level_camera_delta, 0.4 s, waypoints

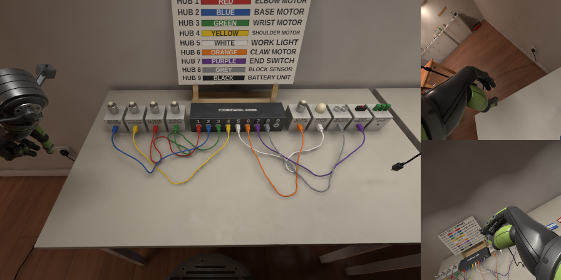R 485 -51 246, -73 47 50, 57 1 82, 5, tips 14 35 124, 25 56 125, 3 54 125, -10 43 56, -22 41 51. L -427 406 287, 0 100 4, 100 0 0, 23, tips 15 -28 124, 24 -66 125, 6 -66 125, -10 -40 66, -21 -39 60. Base. Head 0 52. Camera 551, 0 79 62, 100 0 0

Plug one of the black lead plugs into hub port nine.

R506585511488516485495t504528488i496486494m501487493r500500500l501499501 L500500500500500500501t500500500i500500500m500500500r500500500l500500500 B500500500
